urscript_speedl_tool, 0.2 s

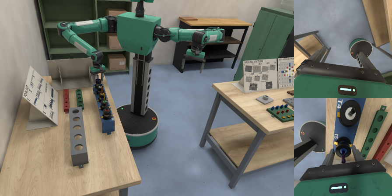R -325 802 1398, 0 100 1, -77 0 -64, 57. L 343 536 1176, 0 100 0, -93 0 36, 110. Base. Camera 960, 5 56 83, 100 -9 0

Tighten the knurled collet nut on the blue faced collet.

speedl(in_tool([0.000, 0.000, 0.000, 0.00, 0.00, -0.02]), a=5) # right
rq_move(122) # right
speedl(in_tool([0.000, 0.000, 0.000, 0.00, 0.00, 0.00]), a=5) # left
rq_move(0) # left
set_base([0.000, 0.000, 0.00])
